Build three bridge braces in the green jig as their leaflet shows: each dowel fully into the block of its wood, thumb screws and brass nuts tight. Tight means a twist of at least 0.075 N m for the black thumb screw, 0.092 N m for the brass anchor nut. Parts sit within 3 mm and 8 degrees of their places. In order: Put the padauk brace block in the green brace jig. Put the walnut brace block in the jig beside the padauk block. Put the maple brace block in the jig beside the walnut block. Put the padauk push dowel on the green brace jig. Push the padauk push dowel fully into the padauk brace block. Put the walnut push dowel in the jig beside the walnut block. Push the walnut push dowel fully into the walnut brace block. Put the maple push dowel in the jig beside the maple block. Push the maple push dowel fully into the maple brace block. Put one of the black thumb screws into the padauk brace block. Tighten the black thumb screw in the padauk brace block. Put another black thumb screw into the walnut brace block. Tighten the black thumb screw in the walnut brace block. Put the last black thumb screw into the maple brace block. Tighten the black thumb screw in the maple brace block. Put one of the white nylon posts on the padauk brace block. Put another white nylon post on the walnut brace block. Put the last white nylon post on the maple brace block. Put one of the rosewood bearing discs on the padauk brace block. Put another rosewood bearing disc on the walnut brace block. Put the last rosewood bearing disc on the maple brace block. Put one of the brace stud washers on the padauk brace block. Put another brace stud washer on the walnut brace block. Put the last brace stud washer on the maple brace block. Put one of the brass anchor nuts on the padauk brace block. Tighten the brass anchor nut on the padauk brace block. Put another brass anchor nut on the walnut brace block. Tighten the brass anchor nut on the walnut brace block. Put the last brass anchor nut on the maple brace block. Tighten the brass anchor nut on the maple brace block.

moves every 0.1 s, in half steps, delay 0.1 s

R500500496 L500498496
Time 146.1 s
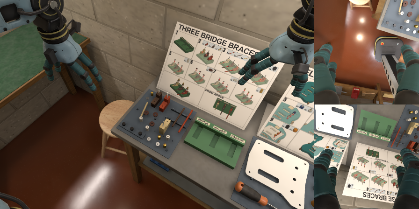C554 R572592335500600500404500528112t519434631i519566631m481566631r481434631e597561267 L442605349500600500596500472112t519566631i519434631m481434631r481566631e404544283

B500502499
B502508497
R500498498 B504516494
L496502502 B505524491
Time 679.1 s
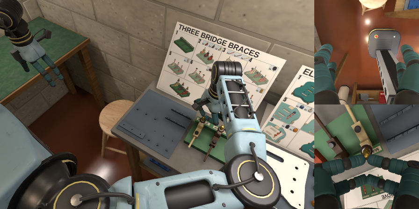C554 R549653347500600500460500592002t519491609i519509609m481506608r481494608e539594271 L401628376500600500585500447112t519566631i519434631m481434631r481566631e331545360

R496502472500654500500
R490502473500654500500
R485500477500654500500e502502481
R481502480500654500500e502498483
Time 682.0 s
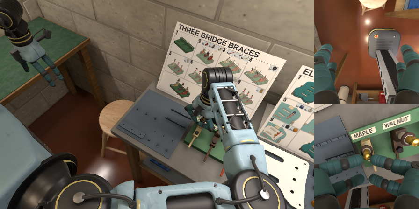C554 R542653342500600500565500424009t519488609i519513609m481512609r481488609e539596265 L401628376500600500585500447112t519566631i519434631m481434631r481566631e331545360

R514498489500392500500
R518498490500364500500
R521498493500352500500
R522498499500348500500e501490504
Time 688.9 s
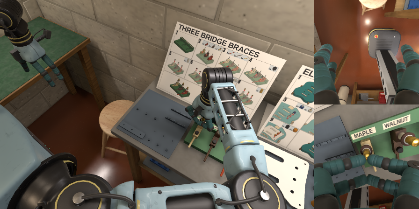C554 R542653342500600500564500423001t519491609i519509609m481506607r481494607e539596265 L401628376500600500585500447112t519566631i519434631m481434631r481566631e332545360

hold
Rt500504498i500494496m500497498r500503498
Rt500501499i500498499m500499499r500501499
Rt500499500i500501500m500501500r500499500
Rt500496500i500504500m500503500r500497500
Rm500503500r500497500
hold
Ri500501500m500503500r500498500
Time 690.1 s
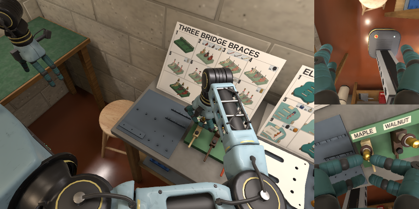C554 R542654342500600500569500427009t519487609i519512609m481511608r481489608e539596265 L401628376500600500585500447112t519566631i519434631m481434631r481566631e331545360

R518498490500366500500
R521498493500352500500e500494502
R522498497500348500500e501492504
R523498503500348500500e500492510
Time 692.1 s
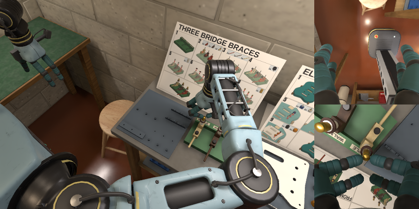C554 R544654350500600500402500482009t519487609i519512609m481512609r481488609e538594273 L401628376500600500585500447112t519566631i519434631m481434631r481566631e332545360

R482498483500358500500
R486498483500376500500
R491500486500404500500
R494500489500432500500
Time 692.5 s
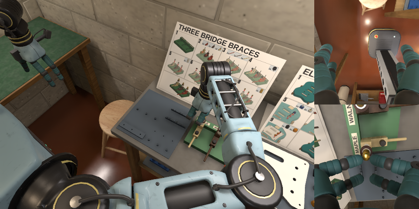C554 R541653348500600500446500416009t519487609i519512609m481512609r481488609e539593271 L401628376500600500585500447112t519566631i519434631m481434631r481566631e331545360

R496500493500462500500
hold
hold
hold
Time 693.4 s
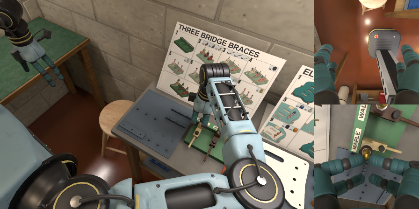C554 R541654346500600500473500404003t519491609i519510609m481510609r481491609e539593270 L401628376500600500585500447112t519566631i519434631m481434631r481566631e331545360

R500500498i500501500m500496501
Rt500502499i500498498m500499499r500501499
Rt500504498i500495497m500498497r500502497
R500500500500512500500
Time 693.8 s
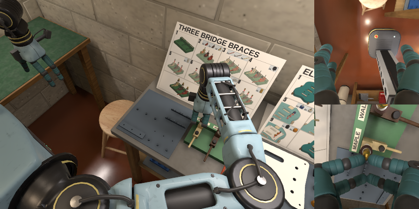C554 R541653346500600500473500404002t519491609i519509609m481507609r481493609e539593270 L401628376500600500585500447112t519566631i519434631m481434631r481566631e331545360

R500500502500530500500
R504500507500570500500i500494497m500497498r500503498e498498509
R509500512500608500500t500504498m500497498r500504498e497496515
R513502514500634500500t500504497i500493496m500496497r500504497
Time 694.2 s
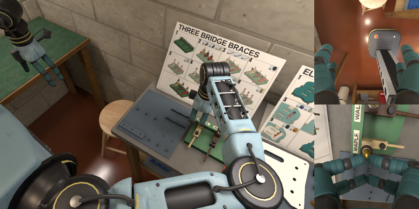C554 R541653347500600500452500412001t519491609i519509609m481506608r481494608e539594270 L401628376500600500585500447112t519566631i519434631m481434631r481566631e331545360

R517502513500646500500
R520502508502652500500
R521502504502654500500
R522502499500654500500
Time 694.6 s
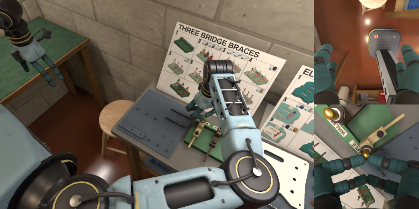C554 R544653350500600500403500476001t519491609i519508609m481506607r481494607e539594273 L401628376500600500585500447112t519566631i519434631m481434631r481566631e331545360

R523502493500652500500e500498500
R520502488500652500500
R519502484500654500500
R516502478500654500500
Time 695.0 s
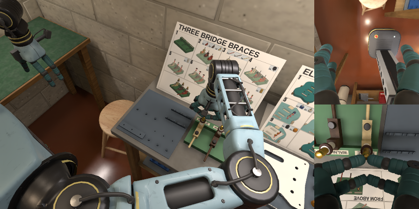C554 R548653349500600500419500558001t519491609i519508609m481506607r481494607e539594273 L401628376500600500585500447112t519566631i519434631m481434631r481566631e331545360

R511502475500654500500
R507502474500652498500
R500502473500652498500e503500477
R496502472500652500500e504498479
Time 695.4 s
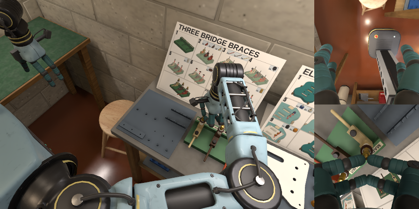C554 R550653346500600499492501600001t519491609i519509609m481505607r481495607e539595270 L401628376500600500585500447112t519566631i519434631m481434631r481566631e331545360

R490502473500654500500e503498477
R485502477500654500500e502502479
R481502480500654500500e502502479
R478502484500652500500
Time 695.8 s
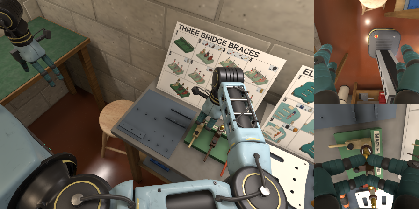C554 R548653342500600500571500570001t519491609i519508609m481506607r481494607e539594266 L401628376500600500585500447112t519566631i519434631m481434631r481566631e332545360

R477502489500652500500
R474502495500652500500
R473502500500652500500
R477502505500642500500
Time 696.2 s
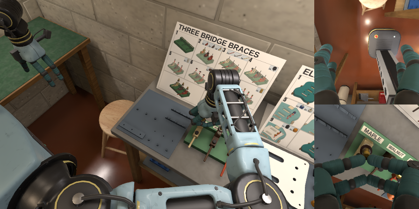C554 R545653340500600500600500492001t519491609i519508609m481506607r481494607e540595264 L401628376500600500585500447112t519566631i519434631m481434631r481566631e332545360

R481502506500626500500e499504513
R485502507498596500500e499500513
R489500504500568500500
R494502501500538500500
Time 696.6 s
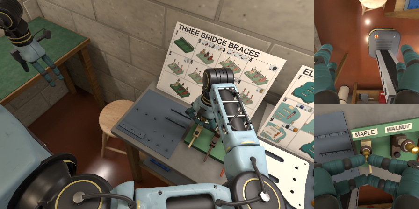C554 R542653342500600500573500431001t519491609i519509609m481506607r481494607e539596265 L401628376500600500585500447112t519566631i519434631m481434631r481566631e332545360

hold
R498502498
hold
hold
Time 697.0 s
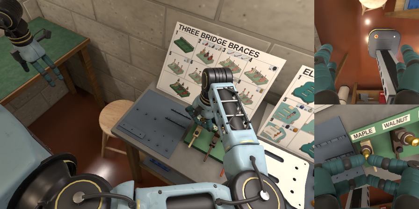C554 R542653342500600500564500423001t519491609i519509609m481506607r481494607e539596265 L401628376500600500585500447112t519566631i519434631m481434631r481566631e332545360

hold
Rt500503499i500496498m500498499r500502499
Rt500500499i500500501m500501500r500501500
Rt500498500i500502500m500502500r500498500
Rt500496500i500504500m500503500r500497500
hold
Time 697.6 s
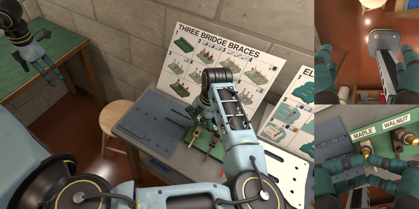C554 R542654342500600500564500423003t519490609i519509609m481508608r481493608e539596265 L401628376500600500585500447112t519566631i519434631m481434631r481566631e332545360

Rt500499500
hold
Rm500502500r500497500
R500498498500494500500m500503501r500497501
R501498496500484500500r500497501
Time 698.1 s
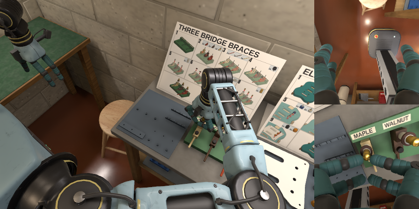C554 R542654342500600500564500423008t519488609i519513609m481510608r481490608e539596265 L401628376500600500585500447112t519566631i519434631m481434631r481566631e332545360

R505498495500454500500t500499500
R510498490500416500500m500501501
R516498488500384500500
R518498490500366500500
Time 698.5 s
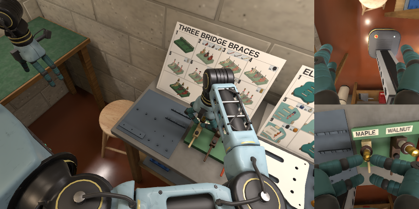C554 R543654341500600500584500446009t519487609i519513609m481512609r481488609e539596265 L401628376500600500585500447112t519566631i519434631m481434631r481566631e332545360

R522498495500358500500e501494504
R522498499500354500500e501492504
R521498504500354500500e500492510
R518498508500354500500e499496515
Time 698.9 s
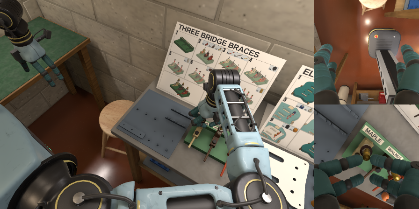C554 R546654341500600500597500523009t519487609i519513609m481512609r481488609e540595264 L401628376500600500585500447112t519566631i519434631m481434631r481566631e332545360

R515498513500354500500e498498521
R514500515500354500500e498496521
R510500518500354500500
R507498521500354500500
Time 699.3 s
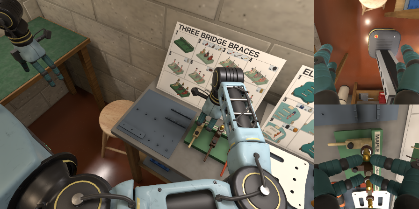C554 R549654343500600500549501587009t519487609i519513609m481512609r481488609e539595267 L401628376500600500585500447112t519566631i519434631m481434631r481566631e332545360

R500498520500354500500
R496498521502354500500
R492498520502354500500
R488498519502356500500e497496523
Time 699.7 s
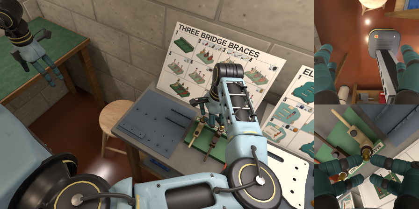C554 R550654347500600500469500595009t519487609i519513609m481512609r481488609e539595270 L401628376500600500585500447112t519566631i519434631m481434631r481566631e331545360

R483498516500356500500e496494521
R480498512500356498500e498494517
R477498507500354498500e498498511
R476500503502354500500e499500506
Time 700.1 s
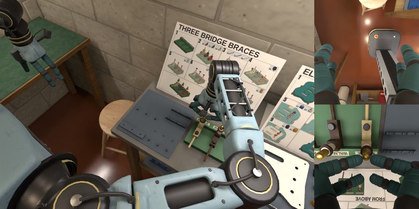C554 R547654349500600500409500542009t519487609i519513609m481512609r481488609e538594273 L401628376500600500585500447112t519566631i519434631m481434631r481566631e332545360

R475500497500354500500e500498502
R476500493500354500500e501498496
R477498491500360500500e502494491
R481498488500372500500
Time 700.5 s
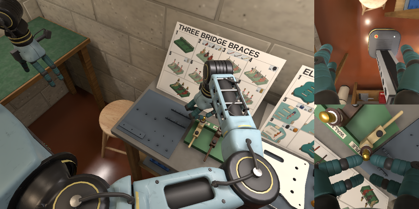C554 R543654349500600500408500462009t519487609i519513609m481512609r481488609e539594273 L401628376500600500585500447112t519566631i519434631m481434631r481566631e332545360

R487498488500394500500
R492498490500422500500
R494498493500452500500
R497500495500476500500
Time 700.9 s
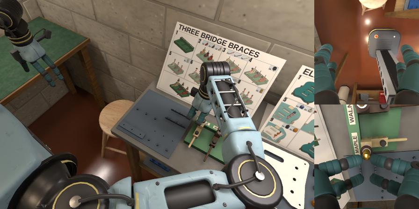C554 R541654348500600500443500418009t519487609i519513609m481512609r481488609e539593271 L401628376500600500585500447112t519566631i519434631m481434631r481566631e331545360

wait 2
R498498498
hold
Rt500505500i500495500m500495500r500504500
hold
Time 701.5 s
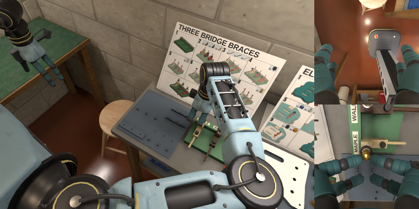C554 R541654347500600500449500414009t519487609i519513609m481512609r481488609e539593271 L401628376500600500585500447112t519566631i519434631m481434631r481566631e331545360

Rt500505500i500495500m500495500r500505500
R500498498t500505500i500495500m500495500r500505500
Rt500499500i500500499
Rt500504496i500493494m500494495r500505496
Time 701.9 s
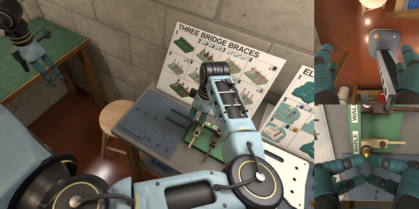C554 R541653348500600500449500414001t519491610i519509610m481507609r481493609e539593271 L401628376500600500585500447112t519566631i519434631m481434631r481566631e331545360

Rt500509492i500486488m500489489r500511490
R500500498500506502500t500512490i500483484m500485484r500515485
R500500500500510500500t500512490m500486486
R500500500500516500500i500482484
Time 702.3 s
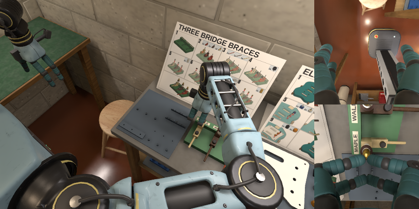C554 R541653347500600500448500414001t519491609i519508609m481505607r481495607e539593271 L401628376500600500585500447112t519566631i519434631m481434631r481566631e331545360

R500500502500522500500m500486488r500513488
R503500503500538500500
R505500505500556500500
R508502507500570500500
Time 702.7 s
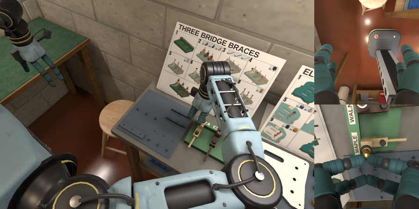C554 R541653348500600500438500421001t519491609i519508609m481505607r481495607e539593272 L401628376500600500585500447112t519566631i519434631m481434631r481566631e331545360

R508506507502576500500
R509510504502578500500
R511514502500578500500
R511518502500578500500e498504509
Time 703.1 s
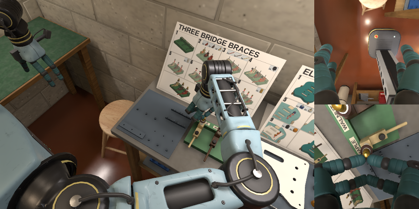C554 R543653349500600500412500452001t519491609i519508609m481505607r481495607e539594273 L401628376500600500585500447112t519566631i519434631m481434631r481566631e332545360

R510520500500578500500e499500504
R512520497500580500500
R512520497500580502500
R513518495502580502500
